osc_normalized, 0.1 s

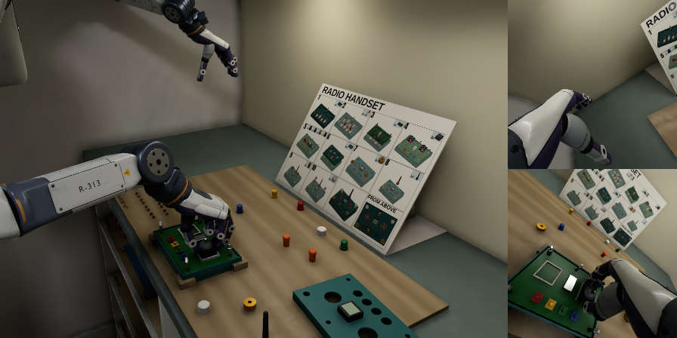R 348 -312 53, 0 0 -100, 99 -12 0, 27, tips 16 23 124, 24 64 126, 7 66 125, -10 42 56, -22 42 51. L 664 167 268, 0 0 -100, -100 1 0, 96, tips 15 12 123, 21 -106 124, 4 -106 125, -13 -106 122, -28 -104 102. Base. Camera 21 -934 509, 53 75 -39, 82 -58 0

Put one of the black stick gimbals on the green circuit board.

[0.000, 0.000, 0.005, 0.000, 0.000, 0.000, 0.75, 0.000, 0.000, 0.000, 0.000, 0.000, 0.000, 0.000, 0.000, 0.000, 0.000, 0.000, 0.000, 0.000, 0.000, 0.000, 0.000, 0.000, 0.000, 0.000, 0.000, 0.000, -1.00, 0.000, 0.000, 0.000, 0.000, 0.000, 0.000, 0.000, 0.000, 0.000, 0.000, 0.000, 0.000, 0.000, 0.000, 0.000, 0.000, 0.000, 0.000]
